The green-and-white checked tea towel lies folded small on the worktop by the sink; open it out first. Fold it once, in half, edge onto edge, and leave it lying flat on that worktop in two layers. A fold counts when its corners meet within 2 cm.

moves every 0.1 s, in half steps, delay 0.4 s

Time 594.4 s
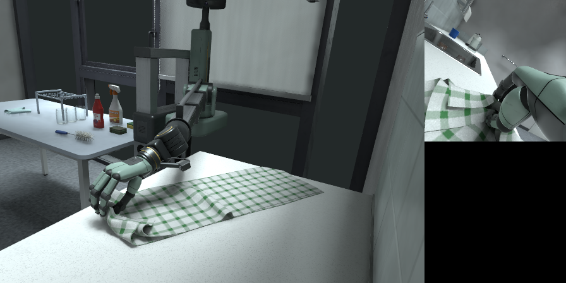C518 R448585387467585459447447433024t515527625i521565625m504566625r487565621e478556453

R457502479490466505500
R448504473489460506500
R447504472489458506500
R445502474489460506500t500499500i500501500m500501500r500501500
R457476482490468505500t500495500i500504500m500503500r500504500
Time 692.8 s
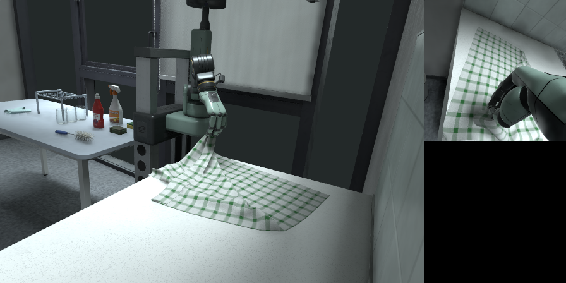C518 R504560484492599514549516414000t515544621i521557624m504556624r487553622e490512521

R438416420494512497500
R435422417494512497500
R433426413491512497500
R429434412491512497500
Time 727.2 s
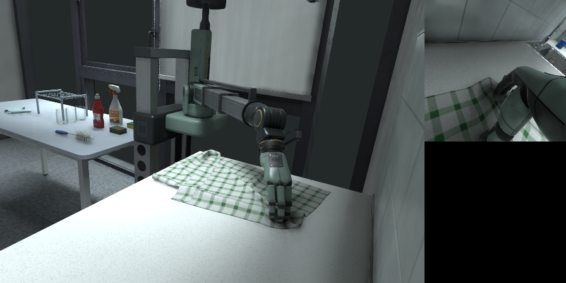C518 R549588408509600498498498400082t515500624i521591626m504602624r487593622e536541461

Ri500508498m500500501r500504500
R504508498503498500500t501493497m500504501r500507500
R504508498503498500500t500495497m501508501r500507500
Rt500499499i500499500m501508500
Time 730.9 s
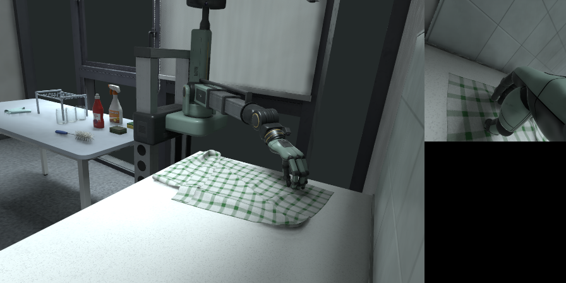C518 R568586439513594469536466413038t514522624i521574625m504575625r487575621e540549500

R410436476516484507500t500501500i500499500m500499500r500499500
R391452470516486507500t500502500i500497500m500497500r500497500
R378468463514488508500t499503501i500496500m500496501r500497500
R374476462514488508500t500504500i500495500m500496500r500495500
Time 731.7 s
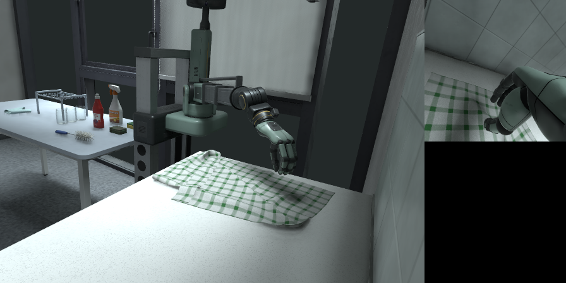C518 R551572433511597480546478414028t515526625i521567625m504569625r487568622e522531488

R373504461513484509500t500503500i500498500m500499500
R373510461513484509500t501515495i500491497m500496498r500498500
R373516461512482508500t500500501i500499500m500498500
R374520462512482508500t500499500i500500501m500500501r500498500
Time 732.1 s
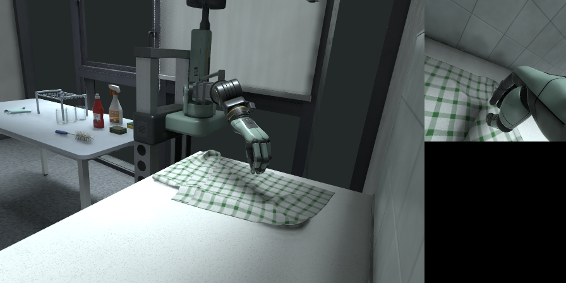C518 R531571427508599488553485416018t515532624i521563625m504566625r487564622e504528478

R378524463512482508500t501508498i500495499m500497500
R388526467509484508500t499497501i500501500m500499500
R420520477507488507500t500501500i500499500m500499500
R454512487t499492503i500504502m500500501
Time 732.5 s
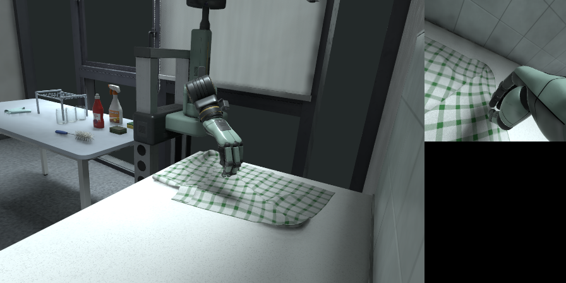C518 R511572421504600495561493421009t516537623i521559624m504563624r487562622e487527467

Ri500502501
Rm500499500
Rt500499500
hold
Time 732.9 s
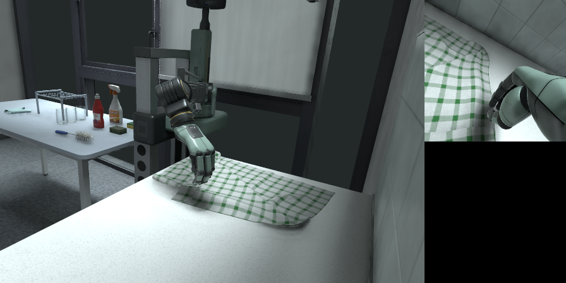C518 R495576417501600499567499426007t515538623i521558625m504561625r487561622e475529459

R504502498t500501500i500499500m500499500r500499500
R517520488499494501500t500501500
R528540479499490501500r500499500
R528554479499490504500
R519556485
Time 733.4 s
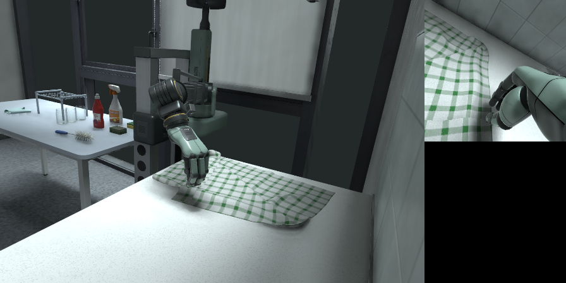C518 R493577416500600500568500426012t515533625i521560625m504561625r487561622e474529459

R508550494497496503500
R503542500497498503500t500499500i500502500m500501500r500502500
R500526503497494503500t500498500m500502500
R497512503497490503500m500501500r500501500
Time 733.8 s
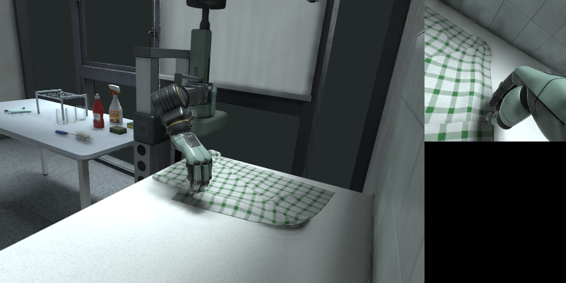C518 R496582414499600500571501429011t515534625i521559625m504560625r487560622e477535455

R496506504499486501500t500496500i500504500m500503500r500503500
R493506504500486500500t500497500i500502500m500501500r500501500
R492504506500486500500t500493500i500506500m500504500r500504500
R492504506500488500500i500504500m500502500r500501500
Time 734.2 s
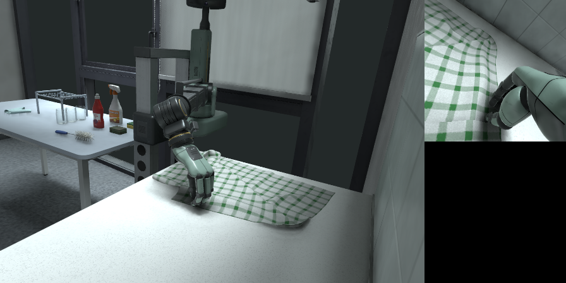C518 R497588413497600498572501431012t515534624i521561625m504561625r487562622e477539455

R492504506501490501500t500490501i500508501m500506501r500504500
R492504506501492501500m500504501r500502500
R492504506501492501500t500488501i501509501m500507500r500505500
R493504504t499492500i501507501r500503500
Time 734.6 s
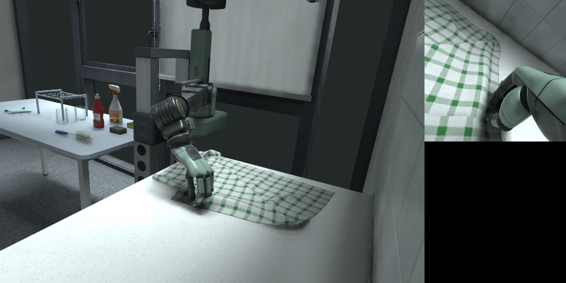C518 R496588414497600497577500436017t515531624i521564625m504564625r487565622e475539455

R493504504500494500500t499490500i501509501m499508500r500505500
R493504504500494500500m499505500
R493504504t500496500i500510500m500504500r500506500
R493504504501496501500t501501500i500510500m500501500
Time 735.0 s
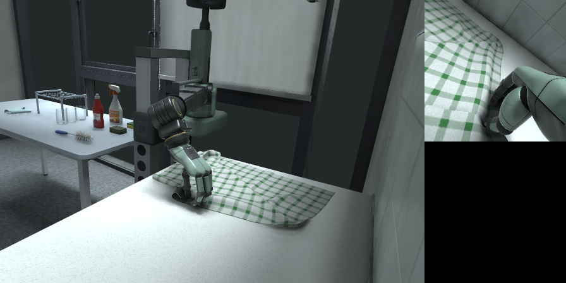C518 R494588415497600497580501440032t515522624i521570625m504569625r487569622e474539454

R495504506501496501500t501499500i500512499m500504500r500506500
R495504506t500499500m500502500r500503500
R495504506501496501500t500494500i501511499m500506500r500505500
R493504504t500495500i500505500m500504500r500503500
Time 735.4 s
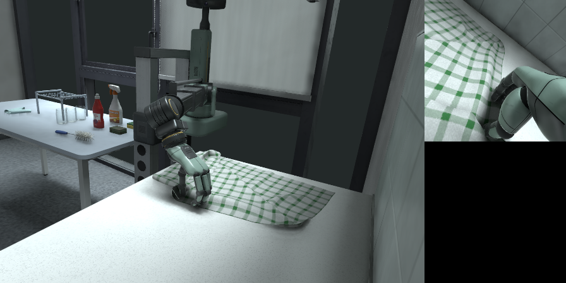C518 R493588415498600497581500442046t514515624i521576625m504576625r487575622e472539455

R493504504t500490500i500506500m501507500r500505500
R493504504500498500500i500501501m501505501r500502500
R493504504500498500500t500489500i500503500m500508501r500505500
R493504504i500500501r500503500
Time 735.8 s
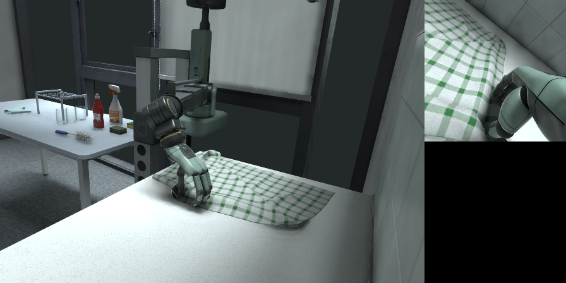C518 R492588416497600497582501443053t515516624i521588624m504580625r487580622e471539455

R493504504501498501500t500494500i500502500m500510501r500505500
R493504504i500501500
R493504504501498501500t500496500i500503500m500512500r500506500
R493504504t500499500i500501500
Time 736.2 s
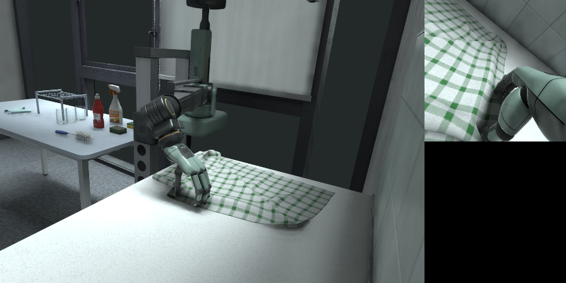C518 R491588417498600497583500444068t515506624i521592625m504585625r487585622e470539455

R493504504501498501500t500497500i500504500m500511500r500506500
R493504504t500499500i499502500r500503500
R493504504501498501500t500494500i499504500m500509500r500505500
R496504504t500497500i499501500m500505500r500502500
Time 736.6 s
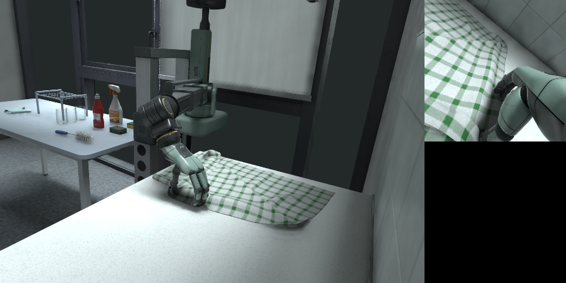C518 R490588417498600497584500445079t515501624i521595625m504594625r487591622e468539456

R496504504501498501500t500494500i500504500m500507500r500505500
R496504504i500502500m500504500r500503500
R493506504t501490498i500504499m500507500r500506500
R493506504503498500500i500502500m500504500r500503499
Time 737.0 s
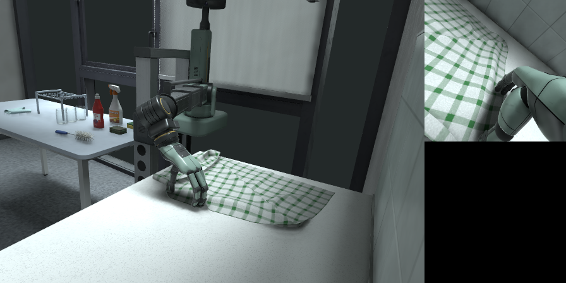C518 R488588418498600496584500446088t515498624i521600625m504602625r487596622e467540456

R493506504t501490497i501504499m500507500r500505499
R493506504i500501500r500504500
Rt500498499
R497502503t500502501m500501500
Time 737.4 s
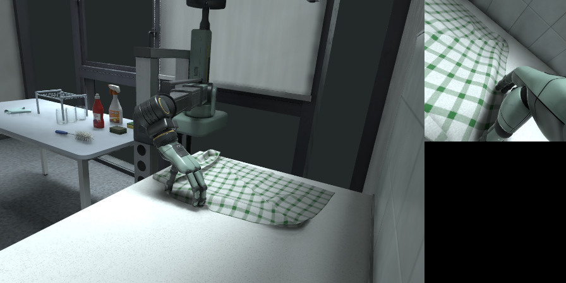C518 R487588419498600497584500446096t515492624i521604624m504607625r487602622e466540457

R500492500m501498500
R501476501504500501500t500502501m501497501
R500444506506500500500i501499500m501496501
R502416510507500498500m500496501
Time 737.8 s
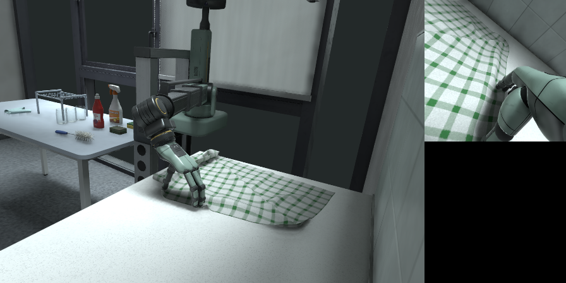C518 R486589419499600497585500447096t516485622i521607624m504612624r487606622e465540457

R500424511
R502452507m499498500
R502478504
Ri499500500
